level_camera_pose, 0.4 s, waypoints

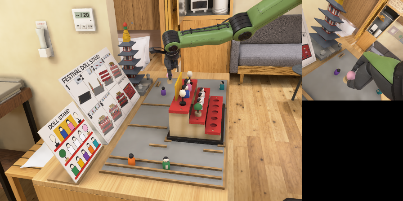R 56 457 1178, 1 100 5, 8 -5 100, 13, tips 14 26 125, 15 65 126, 6 43 68, -10 41 61. Base. Camera 592, -3 45 89, 100 7 0
R514614544501600505508495600013t500500500i500500500m500500500r500500500 B500500500

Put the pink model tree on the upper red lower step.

R516593538501599511496489599000t500506499i501493498r500499501
